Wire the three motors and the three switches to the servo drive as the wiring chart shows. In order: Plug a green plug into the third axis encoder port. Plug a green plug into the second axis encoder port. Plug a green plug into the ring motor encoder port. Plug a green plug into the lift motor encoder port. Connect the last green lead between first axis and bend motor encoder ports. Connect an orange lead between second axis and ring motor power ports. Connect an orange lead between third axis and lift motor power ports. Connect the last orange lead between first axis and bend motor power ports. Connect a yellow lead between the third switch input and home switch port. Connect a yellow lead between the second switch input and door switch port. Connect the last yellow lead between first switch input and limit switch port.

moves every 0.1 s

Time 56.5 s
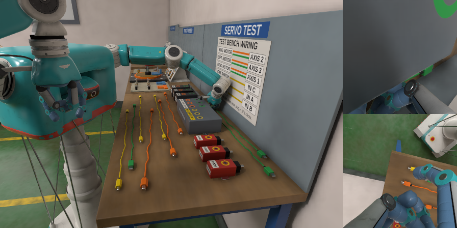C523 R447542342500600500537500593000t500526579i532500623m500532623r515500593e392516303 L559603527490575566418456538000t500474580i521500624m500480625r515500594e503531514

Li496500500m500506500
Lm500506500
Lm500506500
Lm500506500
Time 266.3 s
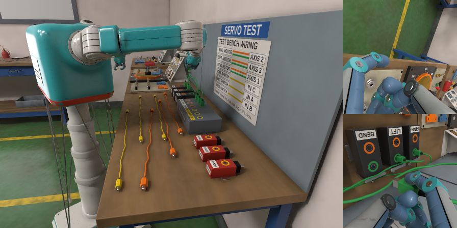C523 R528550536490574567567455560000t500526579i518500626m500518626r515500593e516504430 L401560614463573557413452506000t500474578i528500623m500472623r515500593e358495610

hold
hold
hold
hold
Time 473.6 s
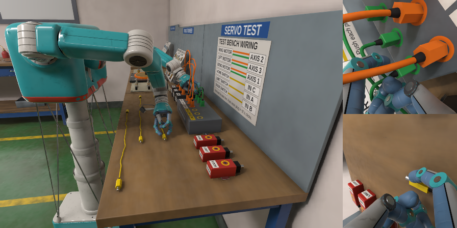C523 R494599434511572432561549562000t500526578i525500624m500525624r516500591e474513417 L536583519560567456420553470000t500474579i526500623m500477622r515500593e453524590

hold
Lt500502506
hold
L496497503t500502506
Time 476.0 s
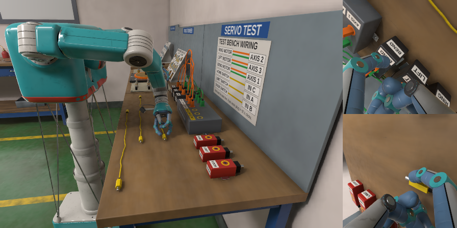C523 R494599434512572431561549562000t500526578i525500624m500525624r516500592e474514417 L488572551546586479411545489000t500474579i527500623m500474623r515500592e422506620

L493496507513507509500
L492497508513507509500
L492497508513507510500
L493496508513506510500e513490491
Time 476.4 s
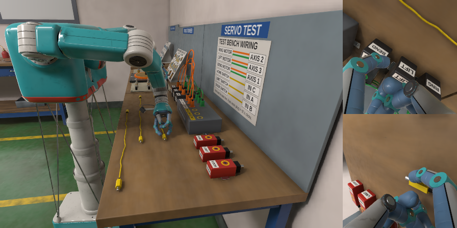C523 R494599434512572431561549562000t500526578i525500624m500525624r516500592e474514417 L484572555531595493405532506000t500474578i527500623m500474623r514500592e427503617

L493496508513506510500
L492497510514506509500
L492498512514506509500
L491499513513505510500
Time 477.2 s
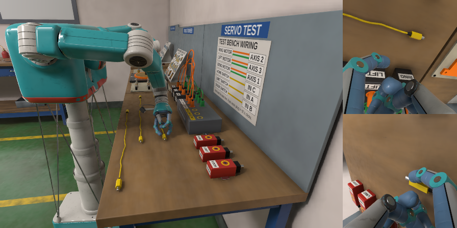C523 R494599434511572432561549562000t500526578i525500624m500525624r516500592e475514417 L477573566505595529405496530000t500474579i527500623m500474623r514500592e437500610

L493504513513507509500
L493505513513507509500
L494506512513507509500
L494508513513507509500
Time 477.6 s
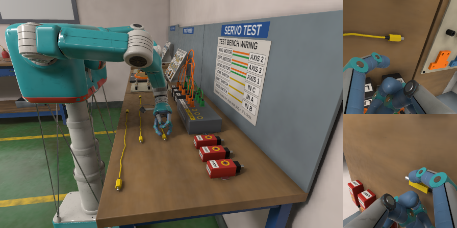C523 R494599434511572432561549562000t500526578i525500624m500525624r516500591e475514417 L474576573496588547410476537000t500474578i527500623m500474623r514500592e442502606

L494509513513507509500
L493512514513507509500
L493516514513507509500
L494521515511506508500e510513489
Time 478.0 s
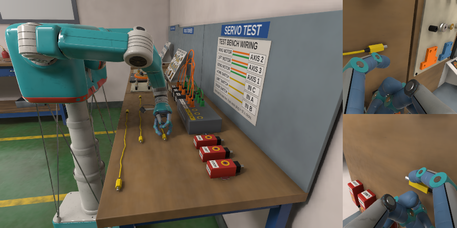C523 R494599434512572432561549562000t500526578i525500624m500525624r516500592e475514417 L472583579490576564419456539000t500474579i527500623m500474623r515500592e446506601

L495526514508504506500
L497528510504502503500
L497527506
L498521503
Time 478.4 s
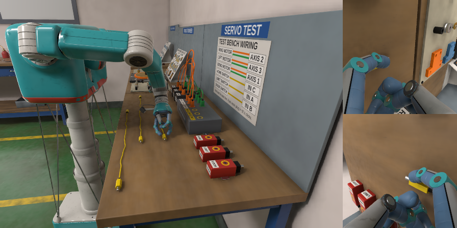C523 R494599434511572432561549562000t500526578i525500624m500525624r516500592e475514417 L470596583488572568423450539000t500474578i527500623m500474623r514500592e448514599

L498515501
L499508501
hold
hold
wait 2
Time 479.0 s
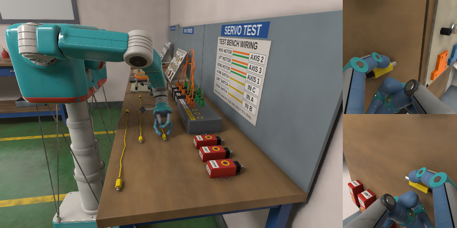C523 R494599434511572431561549562000t500526578i525500624m500525624r516500592e475514417 L470599584489572568422451539000t500474579i527500623m500474623r515500592e449517598

hold
L500497500
hold
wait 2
R499499501 L499499499
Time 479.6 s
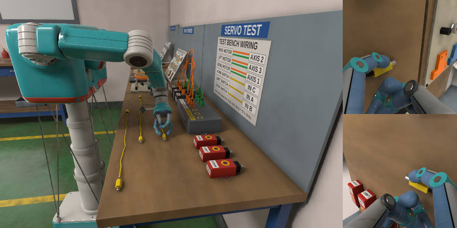C523 R494599434511572432561549562000t500526578i525500624m500525624r516500591e475514417 L471599584489572568422451539000t500474578i527500623m500474623r514500592e449516598

R499500503501501500500 L499501498500500499500
R498501504 L499502499
R498502503501501500500 L499503499
R499503501 L499503499499500500500
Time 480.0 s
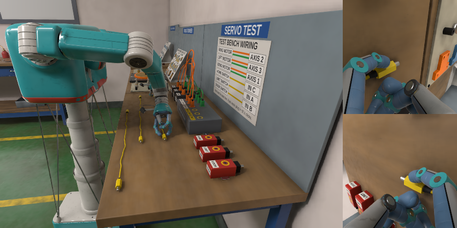C523 R494601436510573432562548562000t500526578i525500624m500525624r516500592e474515417 L471601583489572568422451539000t500474579i527500623m500474623r515500592e449518598

R499503500 L499503500
R499503500 L499503501
L499502500
R499499500
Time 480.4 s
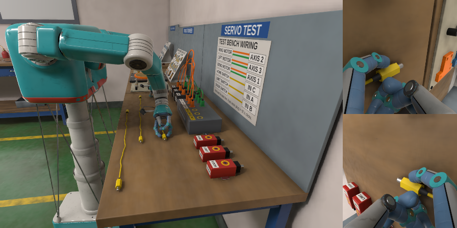C523 R494602436510573432562548562000t500526578i525500624m500525624r516500592e474516418 L471602583489573568422451540000t500474578i527500623m500474623r514500592e449519598

R499499500 L499499500
hold
R499499500 L499500500
R500499500
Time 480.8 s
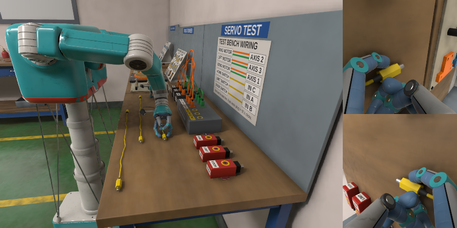C523 R494603436510573432562548562000t500526578i525500624m500525624r516500591e474517418 L470603583489573568422451540000t500474579i527500623m500474623r515500592e449519597

R500500500
L499499500
R499499500
R499499500 L499500499
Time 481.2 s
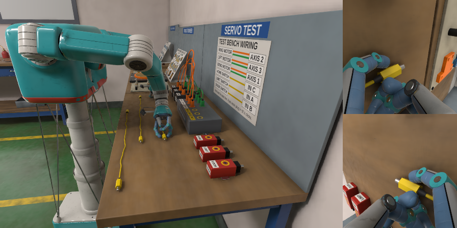C523 R494603436510573432562548562000t500526578i525500624m500525624r516500592e474517418 L470603583489573568422451540000t500474578i527500623m500474623r514500592e449519597

hold
L499499500
Rm500500499 Li501500501m500498501
Li502500501m500497501
Ri500500499
Li503500501m500496501
Li504500502m500495501
hold
R499499500
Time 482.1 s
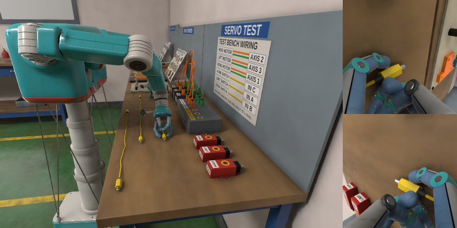C523 R494603436510573432562548562000t500526578i525500623m500525623r516500592e474517418 L470603583489573568422452540000t500474579i526500623m500474623r515500592e449519597

hold
R499499499
Ri500500501m500500501
hold
Ri501500502m500501502 L499499500
R500499500i502500502m500502502
Ri503500501
Rm500503500
Ri504500499m500504499
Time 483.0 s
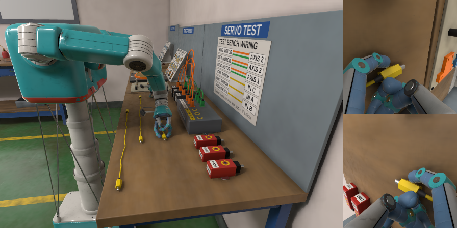C523 R494603436510573432562548562000t500526578i524500623m500524623r516500592e474517418 L470603583489573568422452540000t500474579i526500624m500473623r515500592e449519597

Ri505500499m500505499
Ri499500500m500499500
Ri494500501m500494501
hold
hold
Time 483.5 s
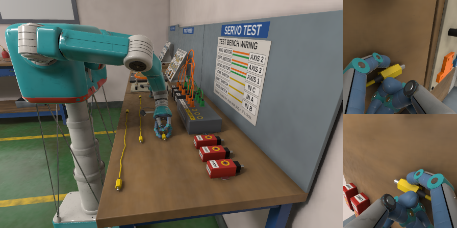C523 R494604436510573432562548562000t500526578i521500624m500521624r516500592e474518418 L470603583489573568422451540000t500474578i526500624m500473623r514500592e449519597

Ri497500500m500497500
Ri497500500m500497500
Ri496500500m500496500
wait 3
Ri495500498m500495498
Ri490500498m500490498
hold
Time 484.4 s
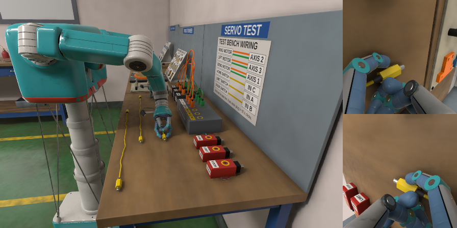C523 R494604436510573432562548562000t500526578i519500625m500519625r516500592e474518418 L470603583489573568422451540000t500474578i526500624m500473623r514500592e449519597

Ri491500498
hold
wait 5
Li492500499m500508500
Li494500501m500506501
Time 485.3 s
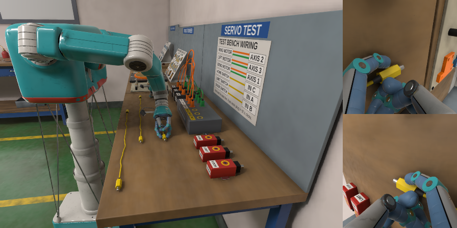C523 R494604436510573432562548562000t500526578i518500626m500519626r516500592e474517418 L470603583489573568422452540000t500474578i524500624m500475624r514500592e449519597

hold
L500498500
hold
Li499500500
hold
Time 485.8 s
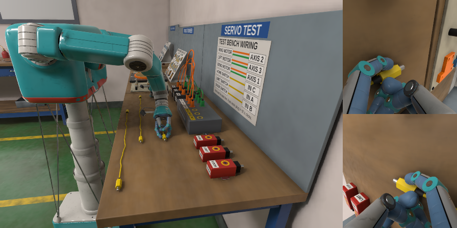C523 R494604436510573432562548562000t500526578i518500626m500519626r516500591e474517418 L470603583489573568422451540000t500474579i521500625m500478624r515500592e449520597

hold
hold
Li492500499m500506500
Li486500494m500514494
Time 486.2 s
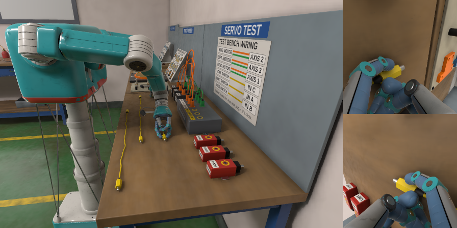C523 R494604436510573432562548562000t500526578i518500626m500519626r516500592e474517418 L471603583489573568422451540000t500474578i518500625m500479625r514500592e449520597

Li486500494m500514494
Li486500494m500514494
Li486500493m500513493
Li488500494m500512494
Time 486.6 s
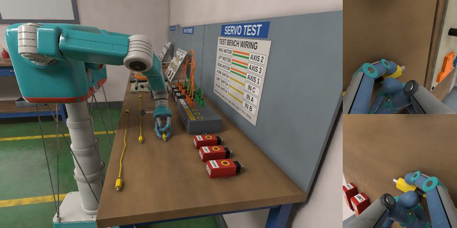C523 R494604436510573432562548562000t500526578i518500626m500519626r516500592e474517418 L471603583489573568422452540000t500474578i514500623m500483623r514500592e449520597

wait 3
Ri488500496m500487496
Ri486500494m500486495
hold
hold
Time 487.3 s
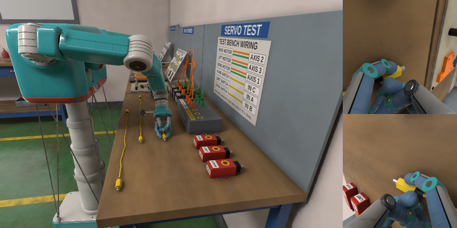C523 R494604436510573432562548562000t500526578i518500626m500518626r516500592e474517418 L471603583489573568422452540000t500474578i514500623m500483623r514500592e449520597

hold
hold
Rm500486494
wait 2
R499492501 L499492499499499500500
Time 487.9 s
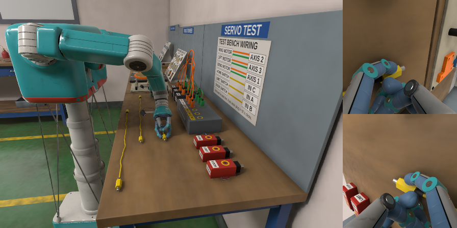C523 R494604436510573432562548562000t500526578i518500626m500518626r516500591e474517418 L471603583489573568422452540000t500474579i514500623m500483623r515500592e449520597

R500484502501499500500 L499484498497499499500
R500476502502499500500 L499476496495499499500
R498470502502500501500 L499471493493498499500
R499468499504500501500 L501468490490497498500
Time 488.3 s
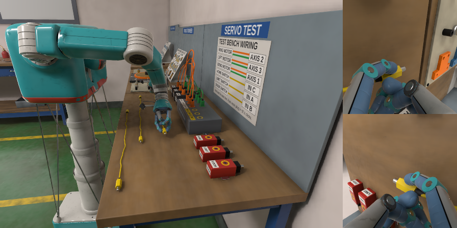C523 R494594437510574434561547563000t500526578i517500626m500518626r516500592e475511415 L470594581489578562421456541000t500474578i514500623m500483623r514500592e447513601

R501469495507500501500 L502468487487496498500
R502471491511502502500 L502471483486496498500
R502475487513503502500 L502476480485497497500
R502479484514503502500 L502479479486497497500
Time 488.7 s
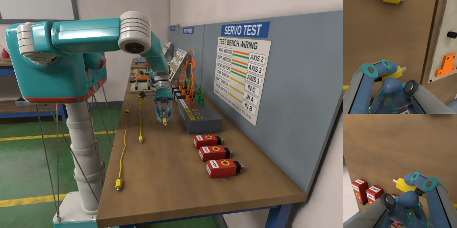C523 R495583433507584446562539568000t500526578i517500626m500518626r516500592e474501402 L472583573489589544417468545000t500474578i514500623m500483623r514500592e442506606

R503481483515503502500e490482460 L502482479487497498500
R503483482515503501500 L503484478487498498500
R502485482515503501500 L504485477487498497500
R502487481514504501500 L504486476487497497500
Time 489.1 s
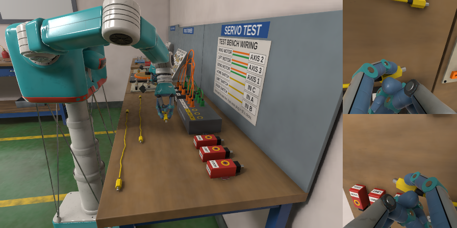C523 R496576426503594466564524573000t500526578i517500626m500518626r516500592e469494384 L474576563492597525414481547000t500474579i514500623m500483623r515500592e440503608

R503486481514504501500 L504487474487497497500
R503487480515504501500 L503487472486497496500e499496500
R504488479515504500500 L503487470486496496500
R505488478514505500500 L505486468486496496500
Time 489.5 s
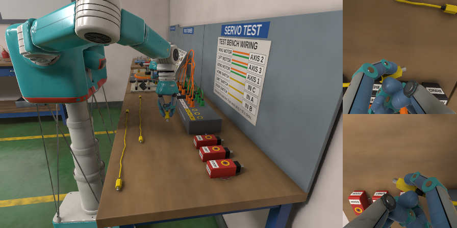C523 R498572418501599488569508572000t500526578i517500626m500518626r516500592e460493367 L476571550496600504411495545000t500474578i514500623m500483623r514500592e439501608

R505488478514505500500 L506486467486496496500
R506490477513505500500 L507488467487495496500
R506491477513506500500 L507489466487495496500
R507491479513506500500 L508490466488495496500
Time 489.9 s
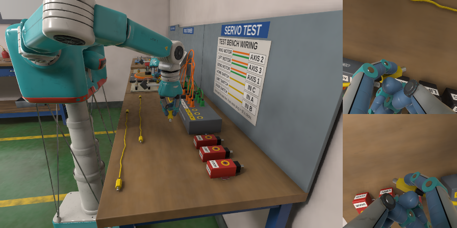C523 R501568408500600508574494567000t500526578i517500626m500518626r516500591e450494356 L480567535503599484408509538000t500474579i514500623m500483623r515500592e442503606

R507492480513506499500 L508491466488495495500
R506494483512505499500 L509492465488495495500e510504489
R506495486511505498500e487501489 L509493465489495495500
R506496490511506498500 L511494465490495495500
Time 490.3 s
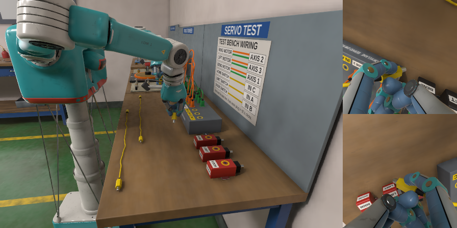C523 R504566401503596526579482558000t500526578i517500625m500518626r516500592e443495349 L484564519512594468407521528000t500474578i514500623m500483623r514500592e446505601

R506497495511506497500 L512496465490495494500
R506499498510507497500 L512499466491495494500
R507499500510507497500 L513499465491494494500
R509501501510506497500 L515500465491494494500
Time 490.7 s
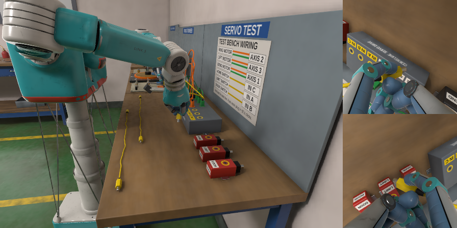C523 R507565400509592539583471547000t500526578i517500625m500518626r516500592e440497347 L490563505521588458407531519000t500474578i514500623m500483623r514500592e452509594

R510502501510506496500 L516500467491494493500
R511503502510507496500 L516501468491494494500
R512504503510507497500 L517501469492494494500
R514506504509507497500 L519502470492494494500
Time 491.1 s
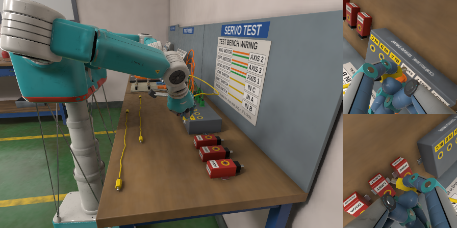C523 R513567401519583553586460532000t500526578i515500625m500516625r515500592e439501346 L499564489535579449409542504000t500474579i514500623m500483623r515500592e457516585

R515507504508507497500t500498506 L520504470492494495500
R515507505507507497500 L521505470493494496500
R515507505506507497500 L521504471494494496500e508514472
R516508507505507498500t500498507e509509506 L522504472495494496500
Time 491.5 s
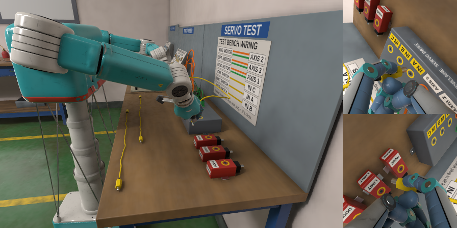C523 R520571404528576559587454518000t500526578i515500625m500516625r516500592e442507347 L509567475544571444413548491000t500474578i514500623m500483623r514500592e461524573

R518509509505507498500 L524505473496494497500
R519510513504507498500 L525507475497493498500
R519514515503508498500 L525510478498493497500
R519516517502507498500 L525513479498494497500
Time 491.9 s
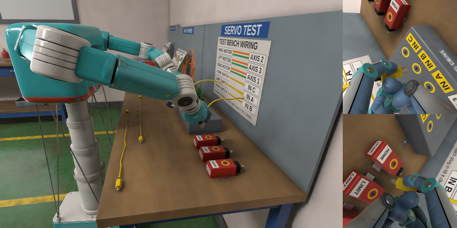C523 R529577409537571560587451505000t500526578i514500625m500516625r516500591e447512351 L520571464552566446416550480000t500474579i514500623m500483623r515500592e463529559

R518518518501506499500 L524516480498495498500
R515521516501504499500 L520518483499497498500
R511521513 L514519487500498499500
R506518509500501499500 L508517491
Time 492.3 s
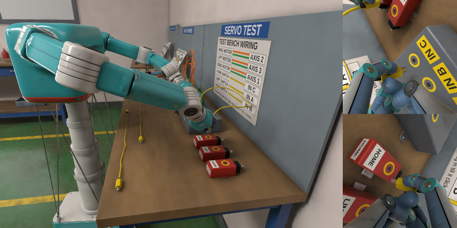C523 R537586416541570559587450499000t500526578i514500624m500516625r515500592e454519358 L530579457556564448418551475000t500474578i514500623m500483623r514500592e462534546

R502513506e506507508 L504513496
R500506504 L501506499
L499501500
hold
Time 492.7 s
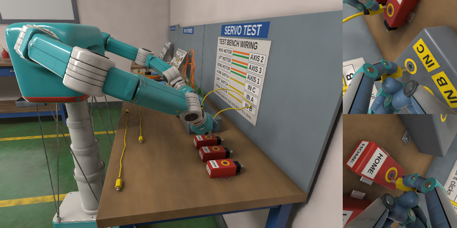C523 R537590418542570558586450499000t500526579i514500624m500516625r516500592e455521360 L531583456556564448418552475000t500474578i514500623m500483623r514500592e461535543

hold
Ri492500498m500493498
Ri486500493m500486493
hold
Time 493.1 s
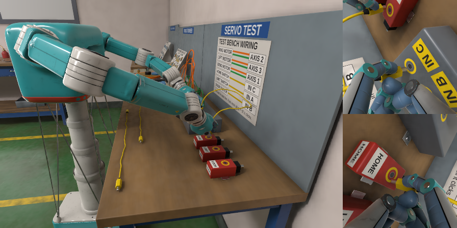C523 R537590418542570558586450499000t500526578i514500625m500516625r515500592e455521360 L531583456556564448418552475000t500474579i514500623m500483623r515500592e461536543

Rt500498506i487500493
hold
hold
Rt500498507i488500494
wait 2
R498499500501500499500 L499499500499500499500
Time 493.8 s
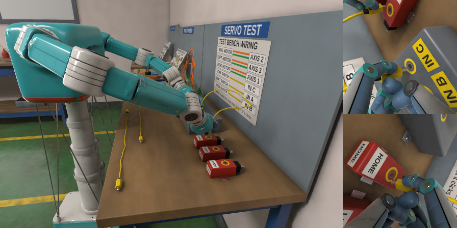C523 R537590418542570558586449499000t500526579i514500625m500516625r516500591e455521360 L531583456557564448418552475000t500474579i514500623m500483623r515500592e461536543

R498500501503500499500 L499500500499500498500
R498500501504500498500 L499501500499500498500
R498501501505500497500 L499501499498500498500
R498500502506500496500 L499501499498500497500
